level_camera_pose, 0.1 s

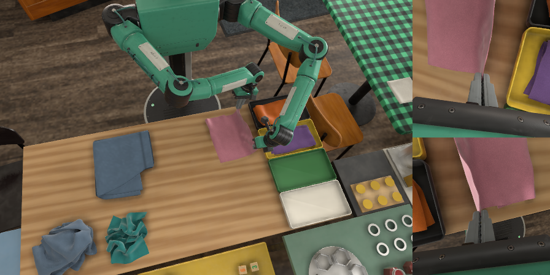R 203 1209 715, -20 94 -26, -94 -26 -24, 2. L 274 1213 501, -30 94 14, 94 26 24, 2. Base. Camera 1293, 3 91 41, 100 -3 0
R551802429480594474406474476002 L568803375470594514594526524002 B500500500

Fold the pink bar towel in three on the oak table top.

R550802429482595474406475476003 L568803375472595514594524524003
